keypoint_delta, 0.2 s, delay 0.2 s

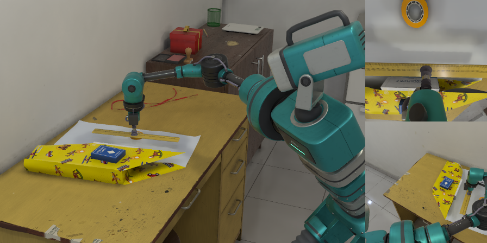R -157 812 1717, 0 100 0, 100 0 4, 0. Camera 869, 1 40 91, 100 -1 0

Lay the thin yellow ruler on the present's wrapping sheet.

R499549501500501499500501499
